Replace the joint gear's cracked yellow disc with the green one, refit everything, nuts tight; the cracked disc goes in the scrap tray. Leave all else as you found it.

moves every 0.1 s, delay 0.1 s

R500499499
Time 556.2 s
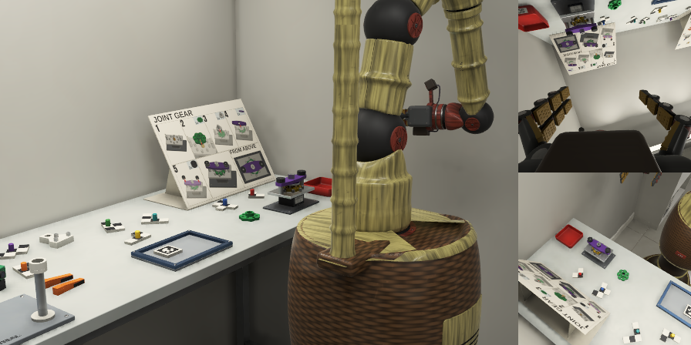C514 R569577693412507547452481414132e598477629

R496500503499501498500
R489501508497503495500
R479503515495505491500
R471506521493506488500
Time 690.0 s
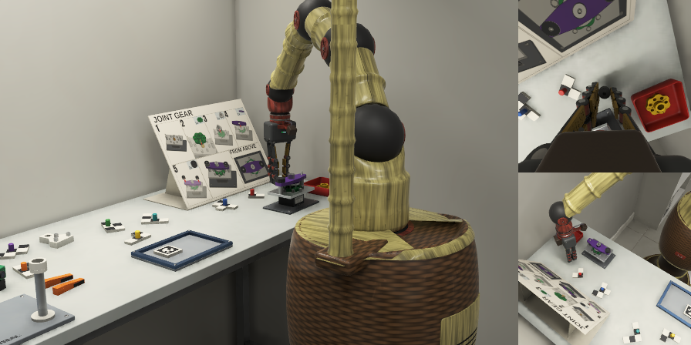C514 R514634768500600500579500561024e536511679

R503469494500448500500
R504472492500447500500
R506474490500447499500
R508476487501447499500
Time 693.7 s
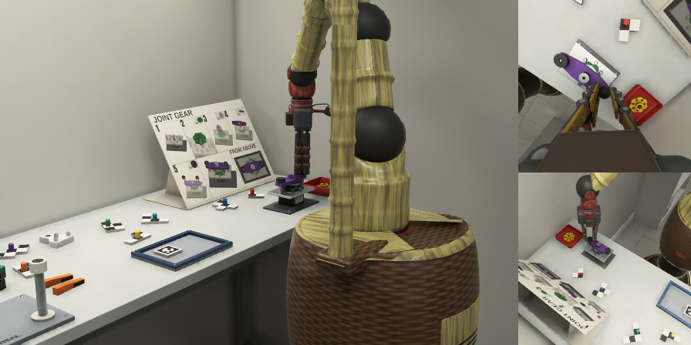C514 R529623745500600500515500599024e545491662

R501500498500558500500
R501500498500558500500
R501500498499558500500
R501500498499558501500
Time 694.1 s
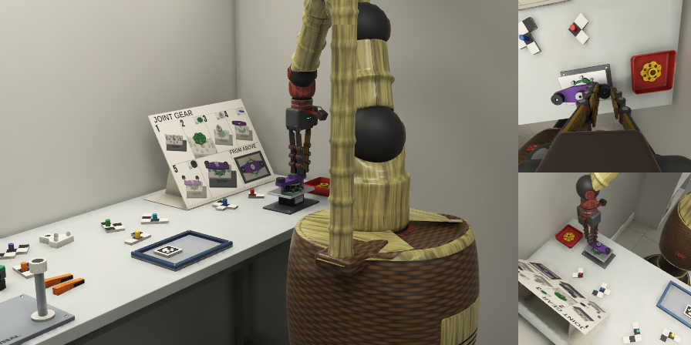C514 R530623745500600500583500555024e545491662

R501500498500557501500
R501500498499557501500
R500500498499558501500
R500500498500558500500
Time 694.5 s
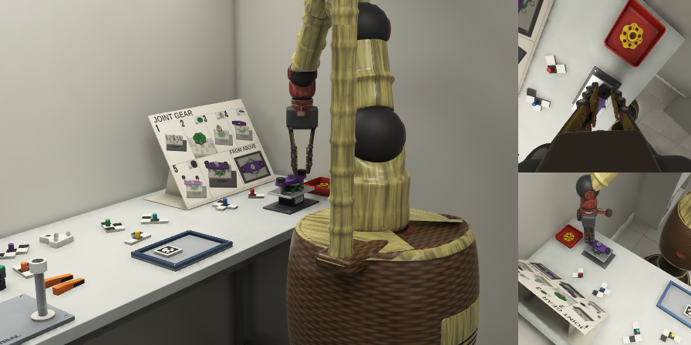C514 R530623745500600500597500476024e545491662

R500500498500558500500
R500500498500558501500
R500500498500557501500
R500500499500557501500
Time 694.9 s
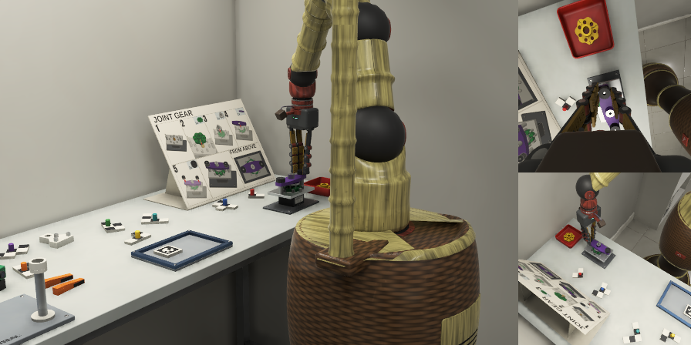C514 R530623745500600500547500412024e545491662

R500500499500558501500
R500500499500558500500
R500500499500558500500
R500500499500558500510
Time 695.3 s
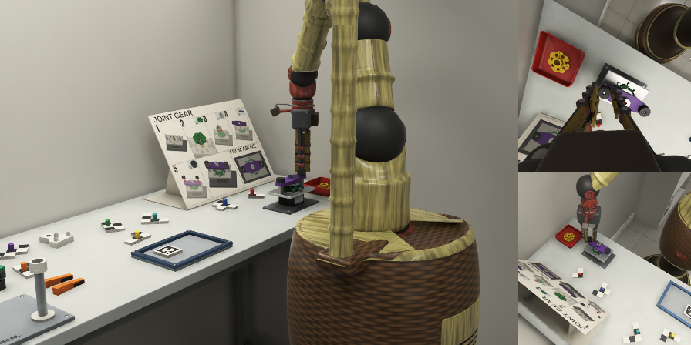C514 R530623745500600500476500403024e545491662

R500500499500558501500
R500500500500554501500
R500500500499534500500
R500498499500509500500
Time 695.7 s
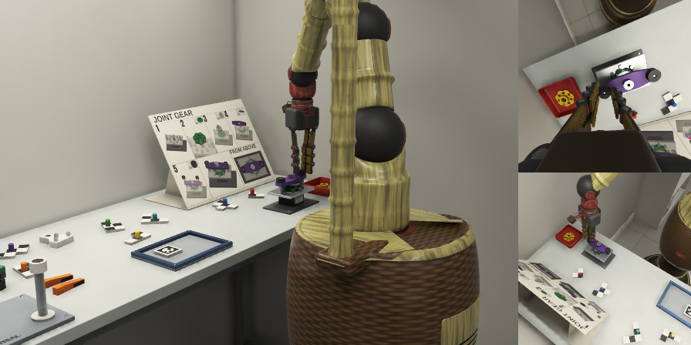C514 R530624745500600500409500458030e545491662

R500497498501479500500
R500497497501456500500
R500497498500445500500
R500498499500443500500
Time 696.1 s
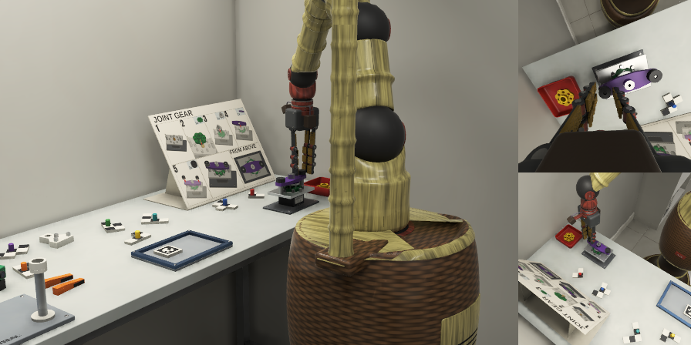C514 R530623745500600500425500434034e545491661

R501499499500443500500
R501499498501443500500
R500498498501443500500
R500497498501443500500
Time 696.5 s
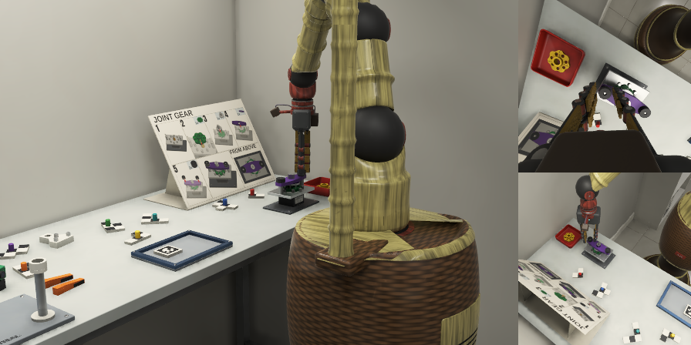C514 R530624745500600500509500400034e545491661

R500498499500443500500
R500498499500443500500
R500498499501443500500
R500498499501443500500
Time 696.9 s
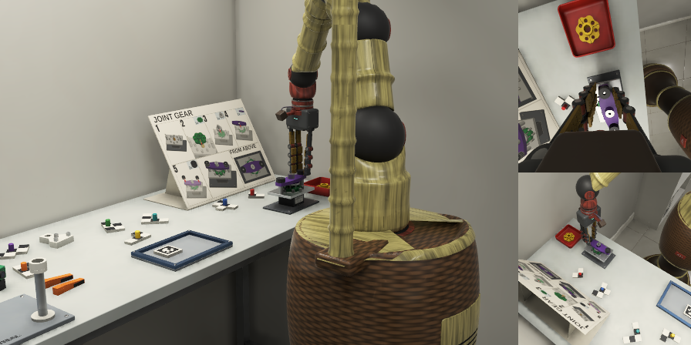C514 R530623745500600500580500440034e545491662

R501498498501443499500
R500498499500443499500
R500498499500443500500
R500498499500444500500
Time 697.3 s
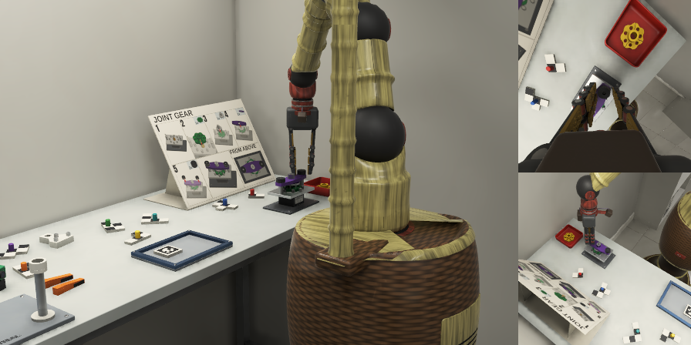C514 R530623745500600500598500519034e545491662

R501498498501444500500
R500498498501443500500
R500498498501443500500
R500498499501443500500
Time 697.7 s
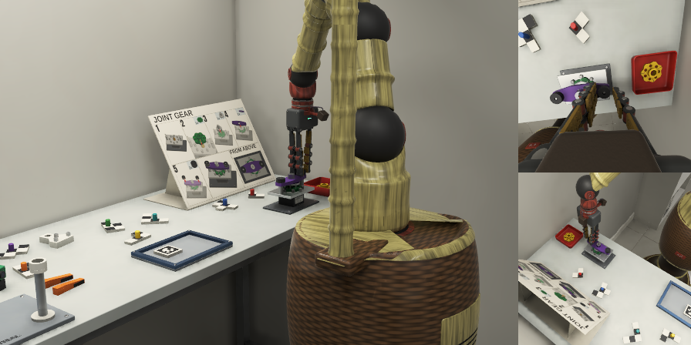C514 R530623745500600500552500585034e545491661

R500499499500443500500
R500498499500443500480
R500498499501443500500
R500498498501447500500
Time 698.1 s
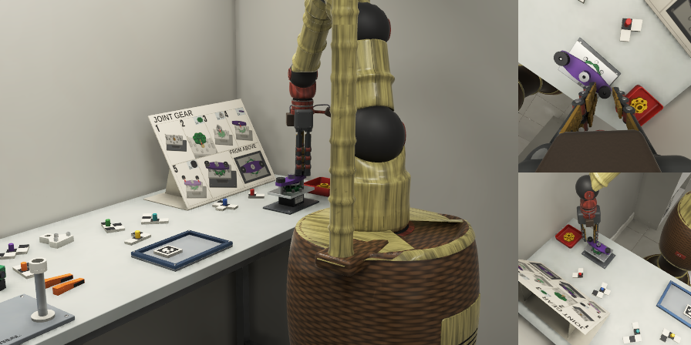C514 R530623745500600500471500596034e545491662

R500498498501466500500
R500498499500491500500
R500498499500521500500
R501499498500545500500
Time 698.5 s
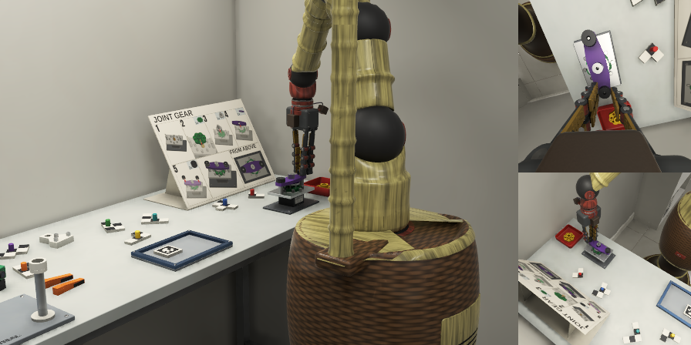C514 R530623745500600500440500580025e545491662

R500499498500556500500
R500499498499557500500
R500499498499557500500
R500499498499557500500
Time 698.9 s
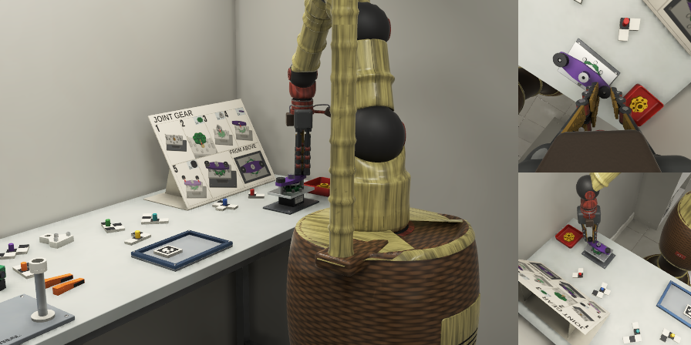C514 R530623745500600500515500599024e545491661

R500499499499557500500
R500499499499557501500
R500499499500557501500
R500499499500557501500
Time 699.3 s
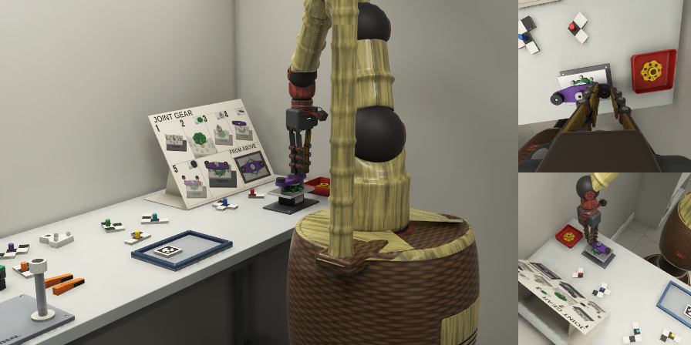C514 R530623745500600500577500563024e545491662

R500499499500557501500
R500499499500557501500
R500499499500557501500
R500499499500557501500
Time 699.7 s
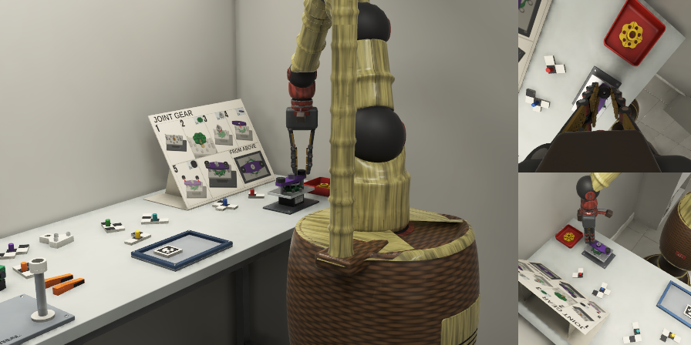C514 R530623745501600500597500475024e545491662

R500499499500557501500
R500499499500557501500
R501499499500557501500
R501499499500557501500
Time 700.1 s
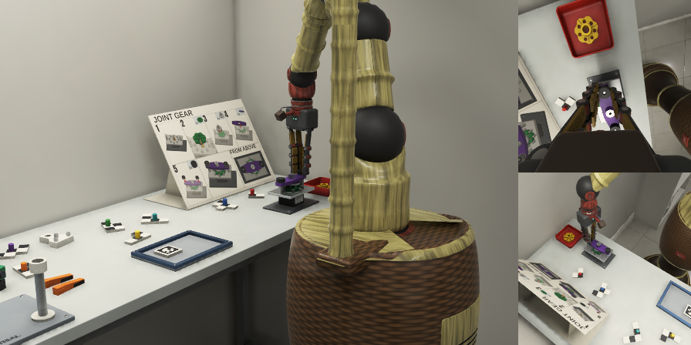C514 R530623745500600500555500417024e545491662

R501499499500557500500
R501499499500557500500
R501499499500557500500
R501499499500557500510
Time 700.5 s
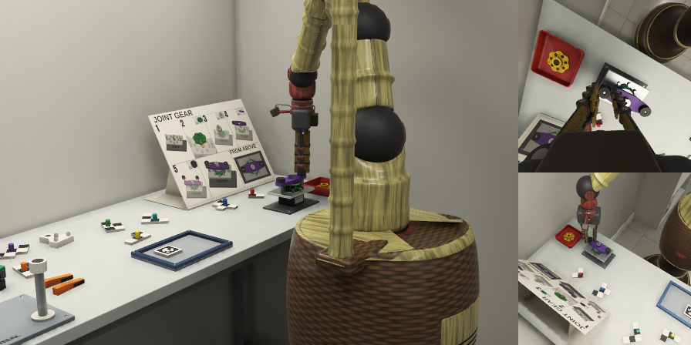C514 R530623745500600500465500406024e545491662

R501499499499557500500
R501499499499553500500
R501498499500534500500
hold
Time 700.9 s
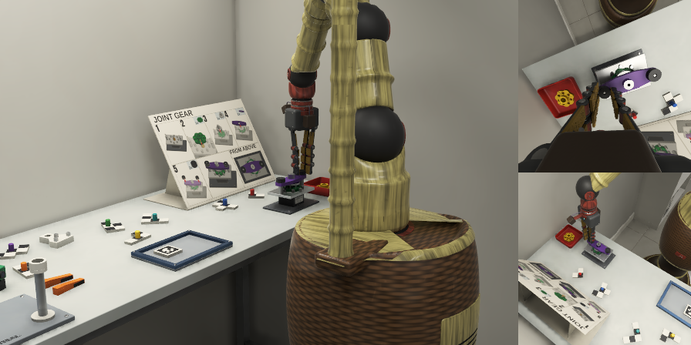C514 R530623745500600500413500451025e545491662

R500498498500502500500
hold
hold
hold
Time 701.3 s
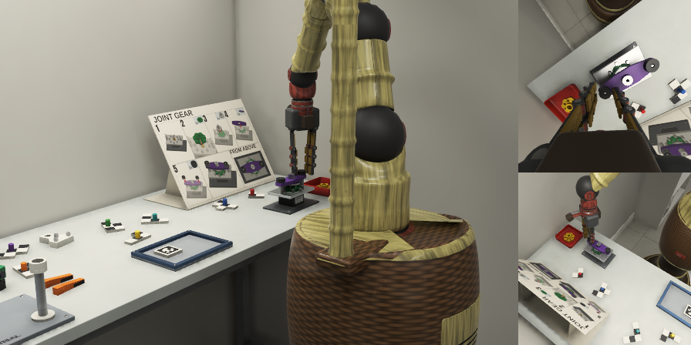C514 R530624745500600500408500462034e545491662

hold
R500498499500477500500
R500498499501454500500
R500498499501444500500
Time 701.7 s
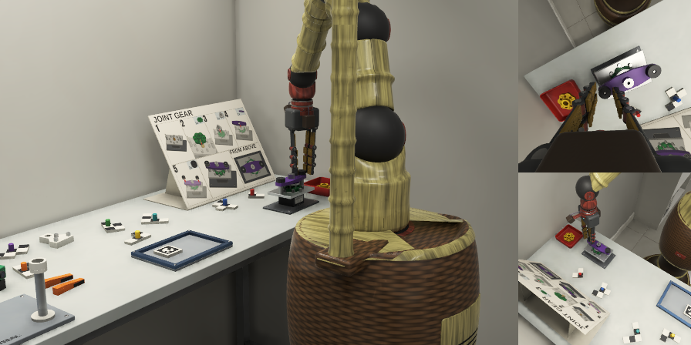C514 R530624745500600500425500434034e545491662

R500498498500443500500
R500498498500443500500
R500498499500443500500
R501498498500443500500
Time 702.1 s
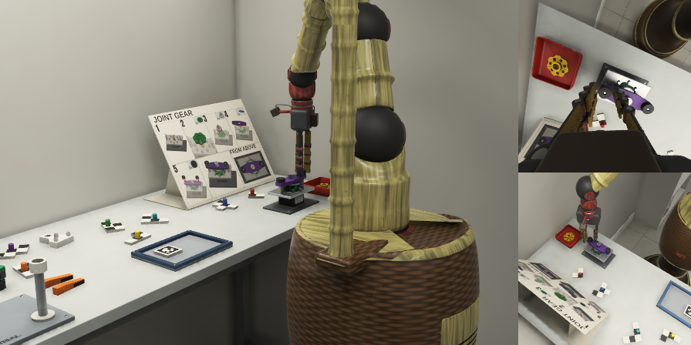C514 R530624745500600500498500400034e545491662

R501498498501443500500
R500498498501443500500
R500498499500443500500
R500498499500443500500
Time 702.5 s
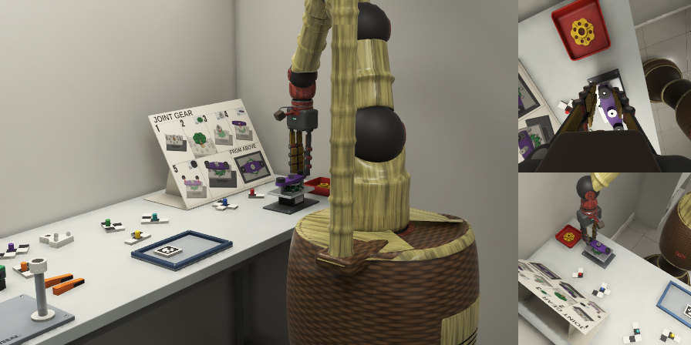C514 R530623745500600500573500432034e545491662

R500498499500443500500
R500498499501443500500
R500498499501443500500
R501498498501443500500
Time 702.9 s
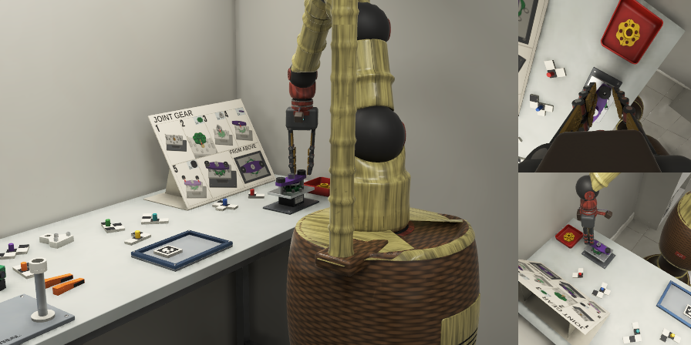C514 R530624745500600500600500509034e545491662

R501498498500443500500
R500498498500444500500
R500498499501444500500
R500498499501443500500
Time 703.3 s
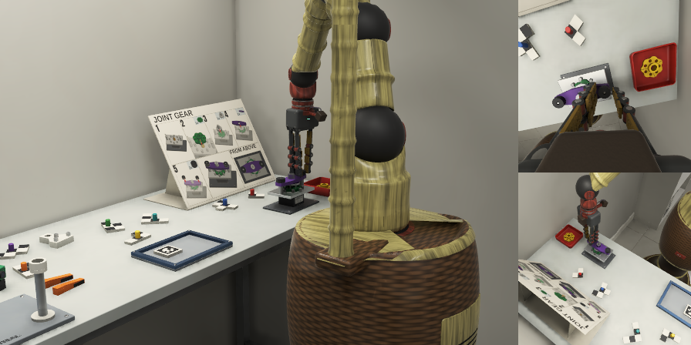C514 R530623745499600500561501579034e545491662

R500498499501443499500
R500498499501443500500
R500499498501443500480
R500499498501443500500
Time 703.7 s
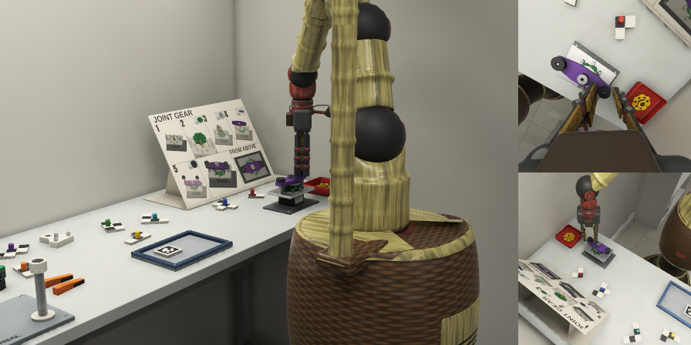C514 R530624745500600500482500598034e545491662

R500498498501447500500
R500497499500466500500
R500498499500491500500
R500498499500521500500
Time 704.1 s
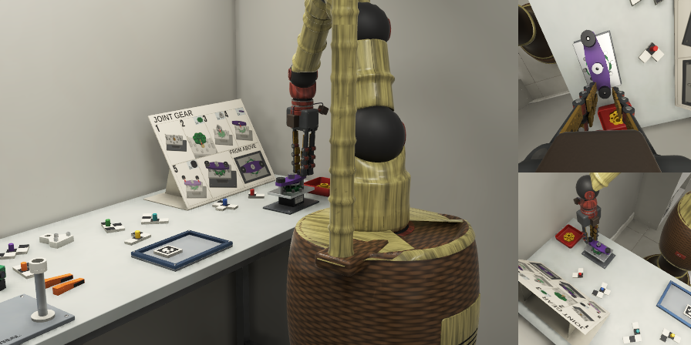C514 R530623745500600500436500577030e545491662

R500498498500545500500
R500498498500555500500
R500498498500557500500
R500498498499557500500
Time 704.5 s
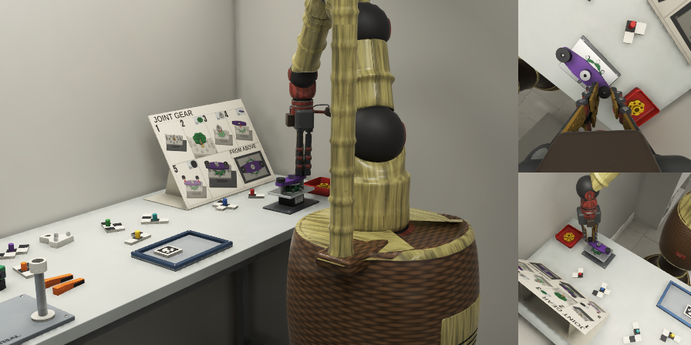C514 R530624745500600501504499600024e545491661

R500498498499557500500
R500498499499557501500
R500498499499557501500
R500498499499557501500
